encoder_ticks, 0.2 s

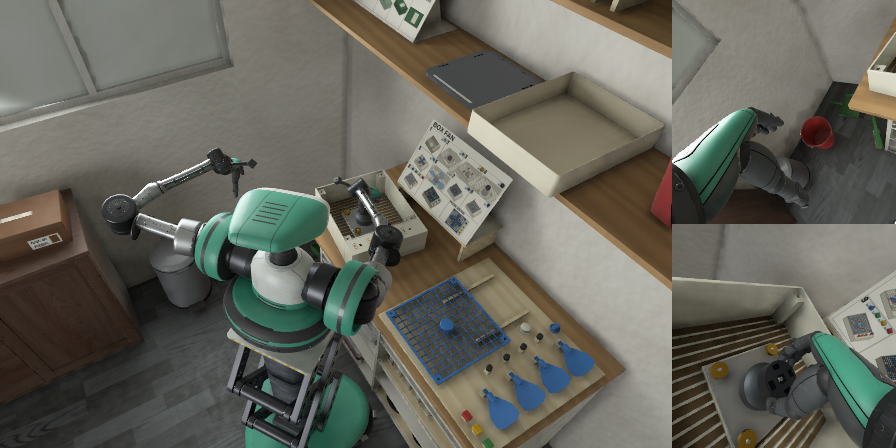R joints 77 0 -85 44 42 -60 62, 666 22 869, 0 1 -100, 99 -10 0, 49, tips 15 11 124, 24 75 125, 6 75 125, -10 42 56, -22 41 51. L joints 65 113 -49 136 77 -69 58, 365 405 1096, 0 0 -100, -91 -42 0, 96, tips 15 12 123, 21 -106 124, 4 -106 125, -13 -107 122, -28 -104 102. Torso joints 289. Base. Camera -603 -473 2271, 60 30 -74, 44 -90 -1
2925,2043,1081,2546,2525,1368,2754,49,15,11,124,24,75,125,6,75,125,-10,42,56,-22,41,51,2787,3339,1496,3597,2926,1259,2703,96,15,12,123,21,-106,124,4,-106,125,-13,-107,122,-28,-104,102,289,0,0,2048

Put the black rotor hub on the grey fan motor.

2920,2039,1081,2538,2522,1375,2753,35,16,29,122,23,64,123,6,66,123,-10,42,57,-21,41,51,2787,3339,1495,3597,2926,1259,2703,96,15,12,123,21,-106,124,4,-106,125,-13,-107,122,-28,-104,102,289,0,0,2048
